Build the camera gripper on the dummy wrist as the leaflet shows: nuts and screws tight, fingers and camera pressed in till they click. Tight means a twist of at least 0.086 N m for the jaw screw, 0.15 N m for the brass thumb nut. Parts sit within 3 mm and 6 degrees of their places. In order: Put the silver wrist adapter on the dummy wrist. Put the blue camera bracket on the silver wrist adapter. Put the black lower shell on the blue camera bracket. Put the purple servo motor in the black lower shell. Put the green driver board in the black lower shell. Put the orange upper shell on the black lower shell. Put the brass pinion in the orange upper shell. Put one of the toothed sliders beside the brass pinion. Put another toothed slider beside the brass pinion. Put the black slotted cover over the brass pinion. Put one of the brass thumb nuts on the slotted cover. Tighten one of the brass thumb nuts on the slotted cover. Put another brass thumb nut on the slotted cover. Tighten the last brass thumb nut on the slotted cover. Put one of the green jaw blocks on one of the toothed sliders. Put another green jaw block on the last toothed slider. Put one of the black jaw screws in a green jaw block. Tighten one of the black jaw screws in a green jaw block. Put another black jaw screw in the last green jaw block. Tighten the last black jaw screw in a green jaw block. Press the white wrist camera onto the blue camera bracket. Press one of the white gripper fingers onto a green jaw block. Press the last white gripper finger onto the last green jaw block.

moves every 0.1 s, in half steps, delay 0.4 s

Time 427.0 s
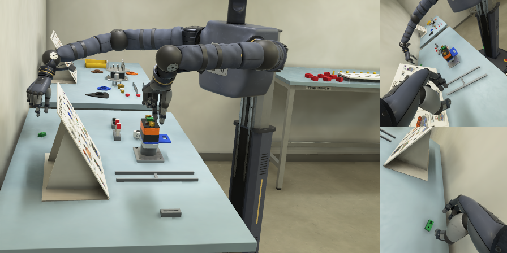C516 R363642756502600500477500403029t515517624i515578626m506544574r490540566l478539559e426573827 L485605635500600500530500405026t514474624i524433625m506433625r490460566l478461560e557554647

hold
hold
hold
R498514501501500502500
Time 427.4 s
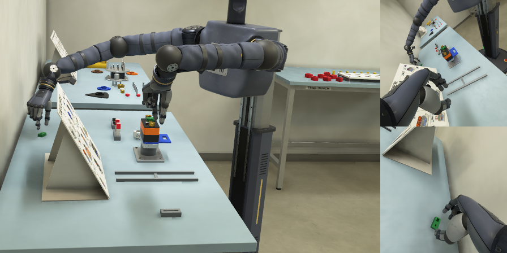C516 R364652755501600500476500403029t515517624i515578626m506544574r490540566l478539559e426579824 L485605635500600500530500405026t514474624i524433625m506433625r490460566l478461560e557554647

R494528502e501510487
R496530502
R498522501
R502520499
